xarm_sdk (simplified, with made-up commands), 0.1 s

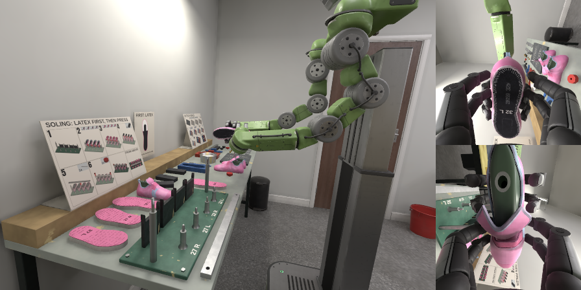R 496 -19 1091, 0 100 -1, 0 1 100, 48, tips 18 -32 146, 18 32 146, -18 35 146, -18 -40 147. L 435 -18 1088, 12 -99 -1, -1 1 -100, 63, tips 18 40 147, 18 -38 147, -18 -38 147, -18 38 147. Base. Camera 305 1008 1219, 24 -95 -18, -97 -25 5
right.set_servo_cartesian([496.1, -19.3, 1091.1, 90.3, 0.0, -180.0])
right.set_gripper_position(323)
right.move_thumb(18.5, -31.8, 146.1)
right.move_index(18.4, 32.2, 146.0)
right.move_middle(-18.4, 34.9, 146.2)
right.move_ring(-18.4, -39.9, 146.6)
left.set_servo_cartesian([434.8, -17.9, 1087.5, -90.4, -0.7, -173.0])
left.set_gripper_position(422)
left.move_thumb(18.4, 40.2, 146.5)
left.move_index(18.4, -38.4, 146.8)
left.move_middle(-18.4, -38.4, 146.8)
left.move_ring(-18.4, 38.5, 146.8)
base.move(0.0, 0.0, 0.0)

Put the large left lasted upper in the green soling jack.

right.set_servo_cartesian([495.9, -19.4, 1091.8, 90.3, 0.0, -180.0])
right.set_gripper_position(224)
right.move_thumb(18.4, -23.9, 143.9)
right.move_index(18.4, 22.4, 144.1)
right.move_middle(-18.4, 26.7, 145.1)
right.move_ring(-18.4, -26.9, 144.5)
left.set_servo_cartesian([434.7, -17.9, 1088.0, -90.3, -0.6, -173.0])
left.set_gripper_position(363)
left.move_thumb(18.4, 35.2, 146.5)
left.move_index(18.4, -33.4, 146.8)
left.move_middle(-18.4, -33.4, 146.8)
left.move_ring(-18.4, 33.4, 146.8)
base.move(0.0, 0.1, 0.0)
